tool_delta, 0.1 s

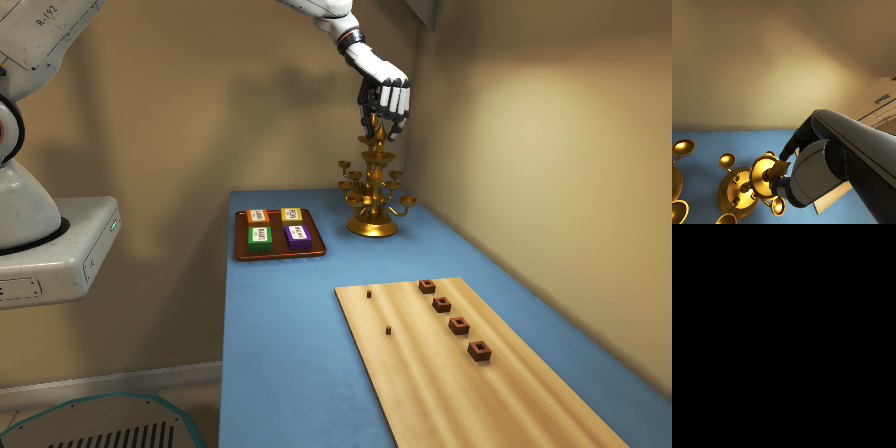R 115 145 907, 1 100 -1, 88 -1 -47, 17, tips 21 39 177, 22 92 178, 9 63 99, -14 59 88, -31 58 80. Base. Camera 392, 2 39 92, 100 -5 0

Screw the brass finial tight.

R500500500500500500499t500500500i500501500m500498505r500498505l500500502 B500500500
